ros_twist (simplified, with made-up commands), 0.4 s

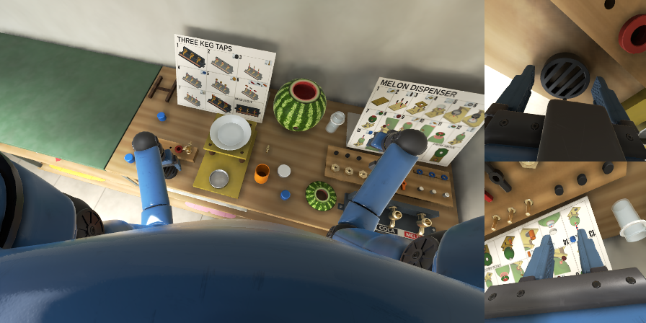R 516 -452 150, 45 -16 -88, 38 92 3, 36. L 395 344 26, 0 0 -100, 31 -95 0, 86. Base. Camera 89 6 864, 40 4 -91, 9 -100 0

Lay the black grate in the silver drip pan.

right_twist: {linear: {x: 0.000, y: 0.000, z: 0.000}, angular: {x: 0.00, y: 0.00, z: 0.00}}
right_gripper: {position: 0.036}
left_twist: {linear: {x: 0.000, y: 0.000, z: 0.000}, angular: {x: 0.00, y: 0.00, z: 0.00}}
left_gripper: {position: 0.065}
cmd_vel: {linear: {x: 0.000, y: 0.000}, angular: {z: 0.000}}
